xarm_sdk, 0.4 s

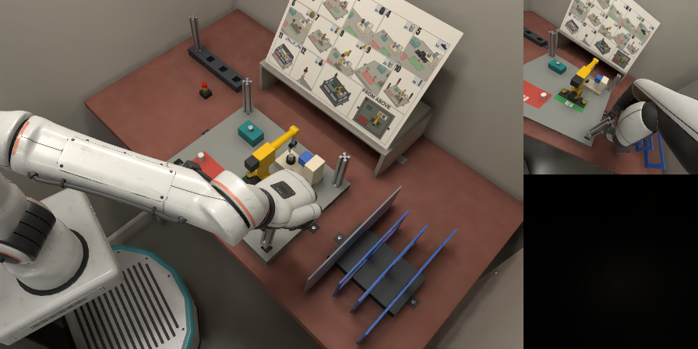R 514 -265 175, -4 6 -100, 99 16 -3, 4, tips 22 47 176, 23 82 178, 10 63 89, -15 60 80, -31 59 73. Base. Camera 288 -578 956, 28 45 -85, 85 -53 0
arm.set_servo_cartesian([513.9, -265.1, 174.5, -178.4, -3.7, 99.4])
arm.set_gripper_position(24)
arm.move_thumb(21.5, 47.5, 176.3)
arm.move_index(22.7, 82.2, 178.0)
arm.move_middle(9.6, 62.9, 89.1)
arm.move_ring(-14.5, 60.2, 79.6)
arm.move_little(-31.2, 59.2, 72.6)
base.move(0.0, 0.0, 0.0)

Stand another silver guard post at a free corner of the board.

arm.set_servo_cartesian([535.9, -280.6, 154.7, -169.5, -14.0, 98.1])
arm.set_gripper_position(3)
arm.move_thumb(23.5, 66.2, 170.5)
arm.move_index(25.6, 64.4, 171.8)
arm.move_middle(9.5, 62.9, 89.0)
arm.move_ring(-14.9, 60.7, 79.1)
arm.move_little(-30.5, 59.1, 72.6)
base.move(0.0, 0.1, 0.0)
